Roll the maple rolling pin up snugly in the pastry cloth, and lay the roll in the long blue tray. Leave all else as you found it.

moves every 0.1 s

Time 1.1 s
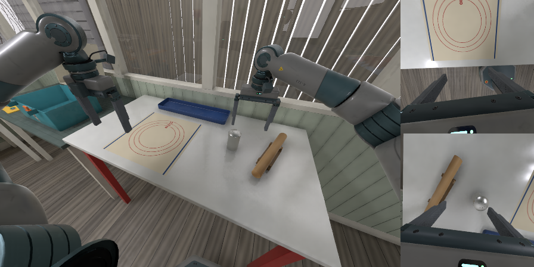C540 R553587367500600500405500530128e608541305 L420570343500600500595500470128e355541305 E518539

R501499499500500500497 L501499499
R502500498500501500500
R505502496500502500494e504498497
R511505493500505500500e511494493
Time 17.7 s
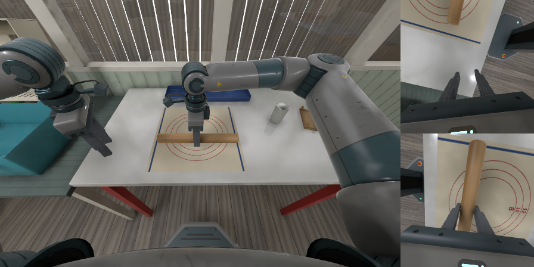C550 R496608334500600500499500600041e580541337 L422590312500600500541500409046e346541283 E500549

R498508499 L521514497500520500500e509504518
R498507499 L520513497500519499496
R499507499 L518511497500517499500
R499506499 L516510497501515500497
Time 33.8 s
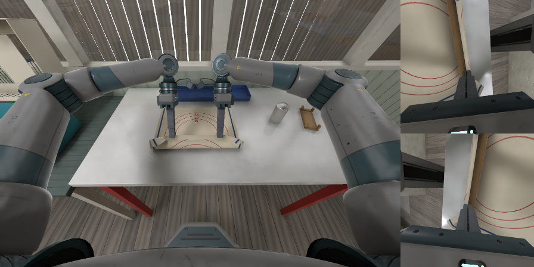C550 R520606337500586448499552586002e595548333 L470606337501586449501449414002e396550329 E500549

Re494494502
L500499501499500500500
hold
hold
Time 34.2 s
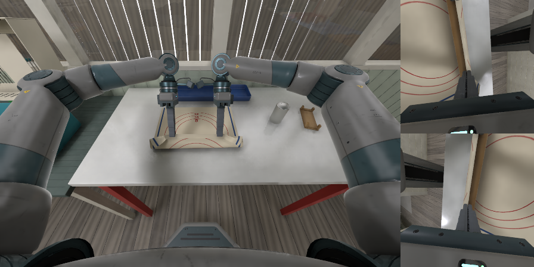C550 R520606339500585447499553585002e594546333 L470606338501585447501447415002e397548330 E500549

hold
hold
hold
hold
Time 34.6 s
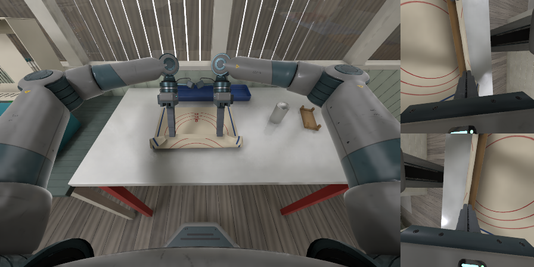C550 R520606339500585447499553585002e594546333 L470606338501585447502447415002e397548330 E500549

hold
hold
hold
hold
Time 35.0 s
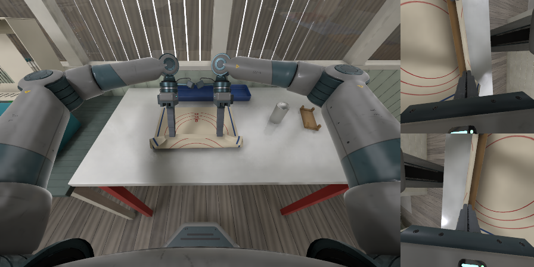C550 R520606339500585447499553585002e594546333 L470606338501585447502447415002e397548330 E500549

hold
hold
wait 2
R500500500498500500500 L500500500498500500500
R500500501495500500500 L500500501496500500500e506501503
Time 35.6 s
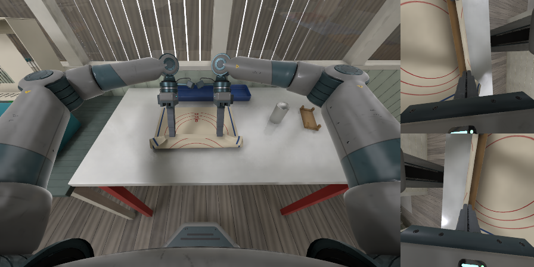C550 R520606339500585447499553585002e594546333 L470606338501585447502447415002e397548330 E500549

R501501503492500500500 L500502503492500500500e511499505
R501502506489500500500e484506506 L500503504489500500500e516497507
R501503507487500500500e479501506 L500504506487500500500e514498505
R501503508487500500500e475498507 L500504507487500500500e514499505
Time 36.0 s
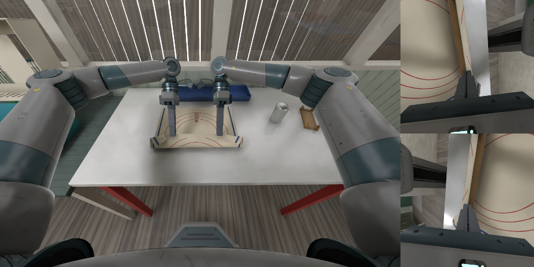C550 R520607340500578438499562578002e590548334 L470607340501579438502438421002e400548331 E500549

R500503507489500499500e476497506 L500503507489500500500e514501506
R500502506492500500514 L500502506491500500515
R500502504495500500506 L500501504495500500506e515501506
R500501502498500500515 L501501503497501500509
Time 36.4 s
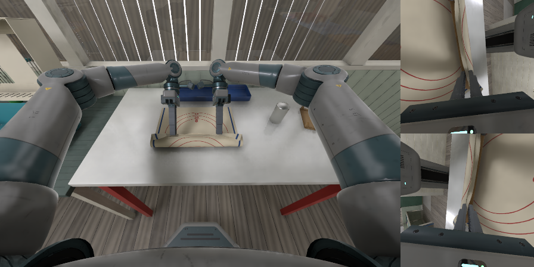C550 R520608343500571429499571571005e585547336 L470609342502571430501430429008e405549333 E500549

R500502502e491497502 L500501503e508500504
R499503503500499500514 L499502504500500500508
R500502506 L499503505
R500502507500500500500 L499502507
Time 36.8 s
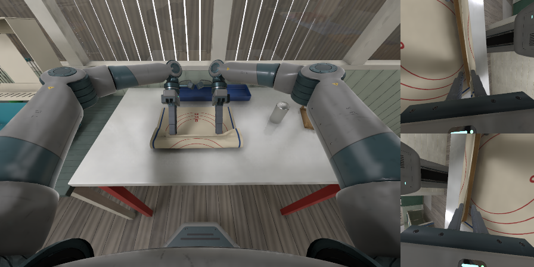C550 R520609344501570429499571570024e583546336 L470609344502571429501429429024e407548333 E500549

R500501509501500500500 L500501509501500501500
R500500510502500500503 L500500511501500501503
R500498512e489497501 L501499512502500500500e512497505
R501498513503500500500 L500498514503500500500
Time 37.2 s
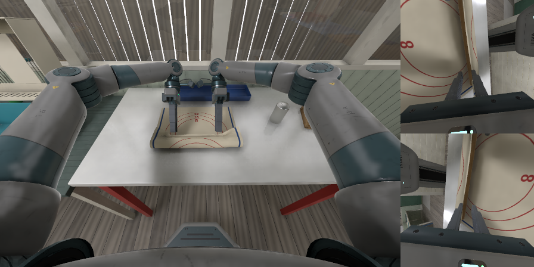C550 R520609348501571430499570571027e580546337 L470609347501571430502430429027e409548334 E500549

R501497513503500500500 L500497514504500500500
R501498513503500500500e489492501 L500497513504500500500
R501498511503500500500 L500497511e509496502
R501499509 L499498508502500500500
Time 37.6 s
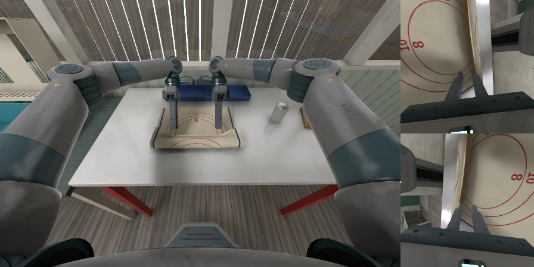C550 R520609352500573432499568573027e578544337 L470609351501574432502432426027e411546335 E500549

R500499505502500500500
hold
hold
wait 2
R501495498502500500500 L500495498502500500500
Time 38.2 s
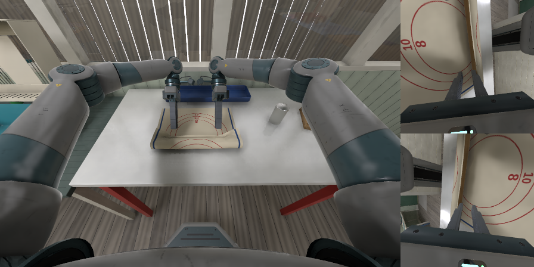C550 R520610353501574433499567574027e577544337 L469610353501574433502433426027e412547335 E500549

R502491498504500500497 L499491497504500500497
R504486496507500500507 L496485495507500500507
R506483493509500500496 L494482492510500500496
R507483490512500500500 L493483491512500500500
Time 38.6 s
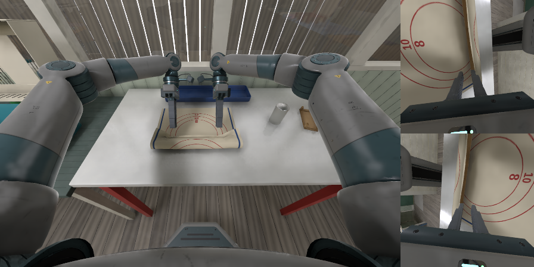C550 R521607353501578438499562578022e581539336 L468607352501578438502438422020e408543333 E500549

R507486488513500500493 L494486490513500500496
R504491487514500500500 L496492488514500500500
R502496486515500500496 L498497486515500500496
R501499484517500500500 L499500483518500500500e474483487
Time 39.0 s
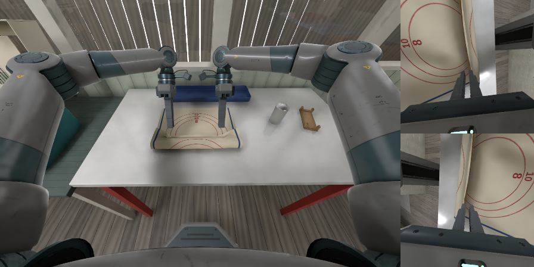C550 R522604349501587450499550587011e590532333 L467604349501587451502451413012e399537330 E500549

R500500482519500500500 L500500481519500500500
R500500480521500501500 L501499479521500500500
R500499479522500501500 L502499479521500500500
R500499480521500501500e521478486 L502499480521500500500
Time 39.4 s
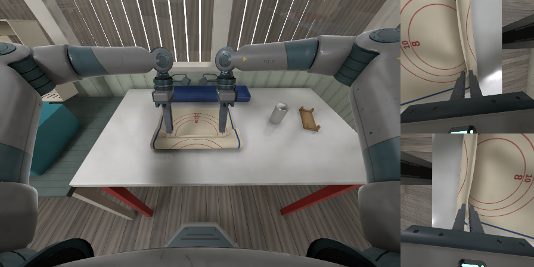C550 R523604345501595468499532595011e599526329 L467604344500595469502469405012e390531325 E500549

R500499481519500501500 L502500481519500500500
R500499483516500501500 L501500484516500500500
R500501485514500500500 L500500486514500500500
R501504488511500500500 L500503489511500500500
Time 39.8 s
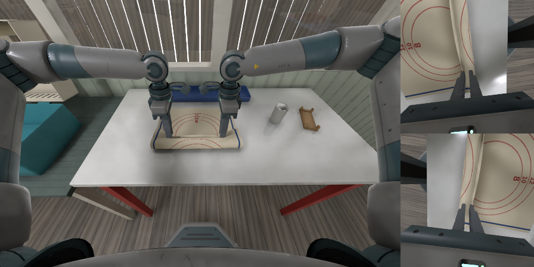C550 R523604339500600491499509600011e603519325 L467604338500600491502491400012e386528322 E500549

R501508491508500500500 L500507491508500500500
R501511494506500500500 L500511493506500500500
R500513496504500501507 L501513495504500500507e500504501
R499511496 L500511497
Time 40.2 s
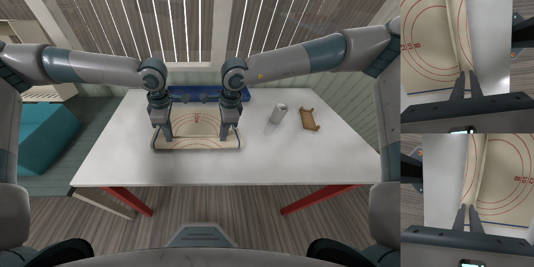C550 R523607337500600499499501600012e604519325 L467607336500600499502499400014e385528321 E500549

R499508497501500500508 L500508497501500500508
R499505498 L500505498
R499503499500500500507 L500504498500500500507
R499503499 L500504499
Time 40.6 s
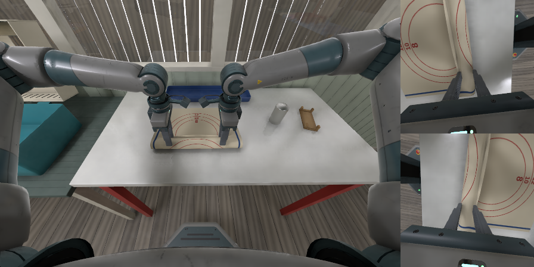C550 R522610336500600500499500600034e604520326 L467610335500600500502500400034e385529322 E500549

R500503499500500500507 L499504499500500500507
R501504499 L499504499
R500505499500500500505 L499505499500500500504
R500505499 L500505499
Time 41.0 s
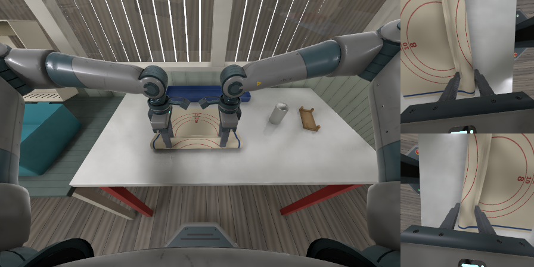C550 R522611336500600500499500600046e603521326 L467611335500600500502500400045e384530322 E500549

R500505499 L500506500
R500506499 L501506500
R500506499 L501506499
R500507499 L501506498
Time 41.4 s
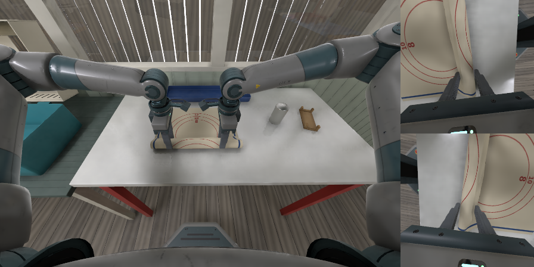C550 R522614336500600500499500600046e603523326 L467614335500600500502500400045e385531322 E500549

R500507499e498503502 L501507498
R500508499 L501508498
R500507500 L501509498
R500506500 L500508498
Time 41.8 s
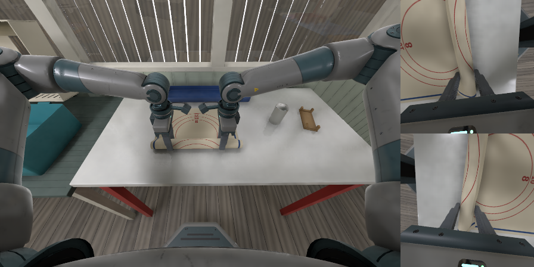C550 R522616336500600500499500600046e603524327 L467616335500600500502500400045e385533323 E500549

R500505499 L500506499
R500503499
hold
hold
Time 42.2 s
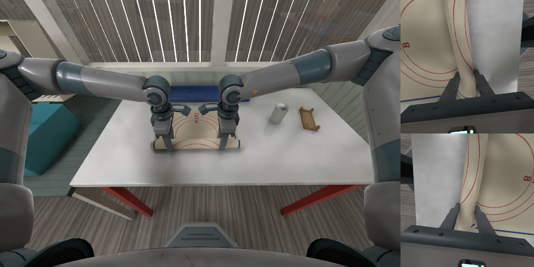C550 R522618336500600500499500600046e603525327 L467618335500600500502500400045e385534323 E500549

hold
R500498498 L500498499
R501497498 L500497499
R501496498 L500496500
R501496498 L500496500
R500497498
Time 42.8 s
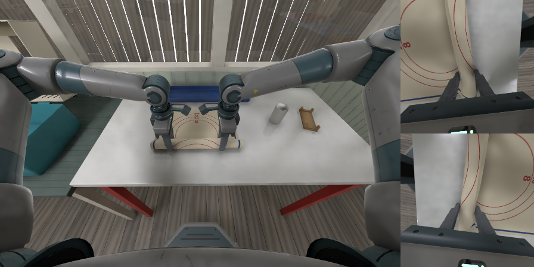C550 R522617336500600500499500600046e603524327 L467617335500600500502500400045e385533323 E500549

L500498499
hold
R500499499500500500494 L500499499500500500494
hold
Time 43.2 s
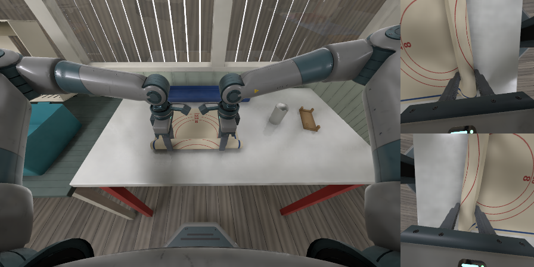C550 R522617336500600500499500600043e603524327 L467617335500600500502500400043e385533323 E500549

hold
hold
R500499499501500500497
R500499499501500500497
R500499499499500500497 L500499499499500500500
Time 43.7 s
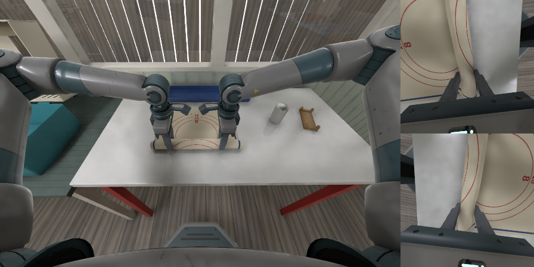C550 R522617336500600500499500600043e603524327 L467617335500600500502500400043e385533323 E500549

R500499500496500500497 L501498500496500500500
R500499500492500500497 L501498500492500500500
R500499501488500500500 L501498501488500500500
R500499502485500500500 L500498501485500500500
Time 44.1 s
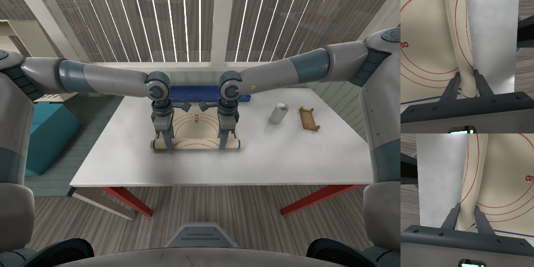C550 R522617336500600491499509600043e603526327 L467617336500600491501491400043e386534323 E500549

R501499503482500500500 L500498502482500500500
R500499503480500500500 L500497502480499500500
R500498503479500500500 L501497502479499500500e514511509
R500498503479500500500 L501496503480500499500
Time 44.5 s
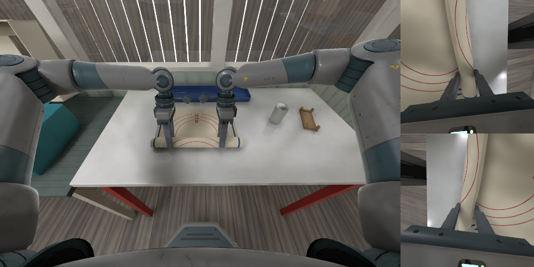C550 R522617337500595469499531595043e600531329 L467616336500595469502469405043e389538325 E500549

R499498502480500500506 L501497503480500499500
R499498502483500500500 L501498502483500499500
R499498501486500500500 L501499501486500500500
R499499500490500500500e488509505 L501499500490500500500
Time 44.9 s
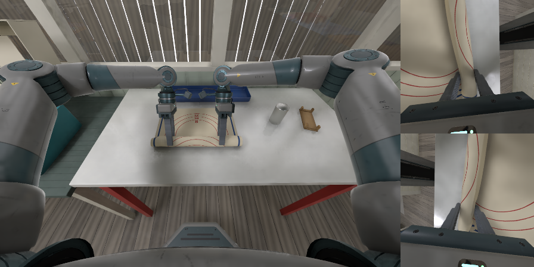C550 R522616338501587451499549587043e596537332 L467616337501587451501451413043e393542328 E500549

hold
R499500499
hold
hold
hold
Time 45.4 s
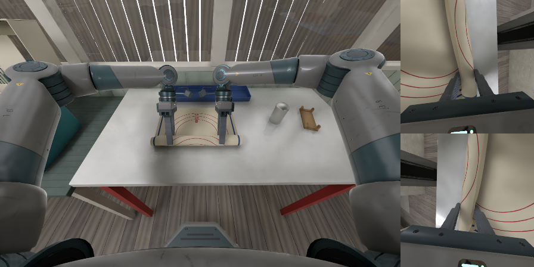C550 R522615338501586448499552586043e594537333 L467615338500586448501448414043e395543329 E500549

hold
R499500499500500500514 L501500499501500500515
R499500499500500500504 L500501499501500500504
R501503499501500500495 L500501500501500500504
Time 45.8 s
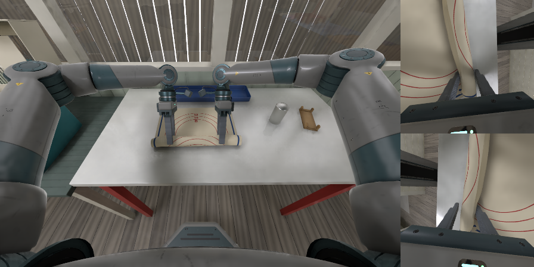C550 R522615339501586449499551586052e594537333 L467615338501586449501449414047e395542329 E500549

R501501500501500500500 L500501501501500500500
R501495501504500500500 L500497502503499500500
R501492503506500500500 L499492503506499500500
R501487504510500500500 L499488504509500500500e494484496
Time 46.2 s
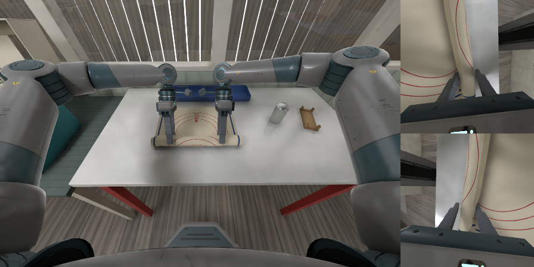C550 R522614339501587451499549587051e595535332 L467614338501587451502451413051e394542328 E500549

R501484505512500500500 L500484504513500500500
R501483503515500500495 L501484503515500500495
R500485501516500500500 L501485501516500500500
R500487497517500500493 L500487498517500500493
